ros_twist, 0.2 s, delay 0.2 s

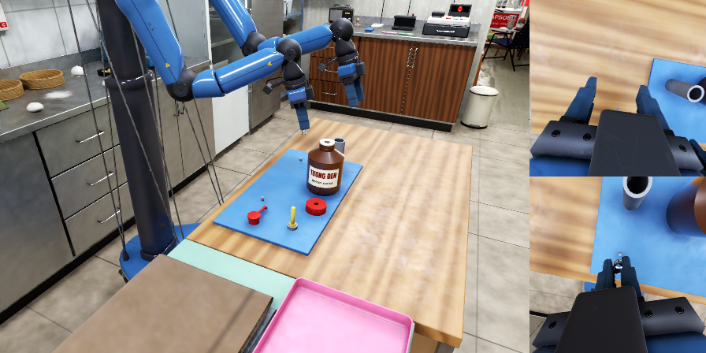R 540 -45 139, 25 6 -97, 22 -97 -1, 13. L 678 110 183, 34 -6 -94, -18 -98 0, 60. Base. Camera 764 -1118 578, -27 82 -50, 95 32 1

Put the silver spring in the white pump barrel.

right_twist: {linear: {x: 0.105, y: -0.158, z: 0.116}, angular: {x: -0.04, y: 0.00, z: -0.61}}
right_gripper: {position: 0.006}
left_twist: {linear: {x: 0.000, y: 0.000, z: 0.000}, angular: {x: 0.00, y: 0.00, z: 0.00}}
left_gripper: {position: 0.060}
cmd_vel: {linear: {x: 0.000, y: 0.000}, angular: {z: 0.00}}
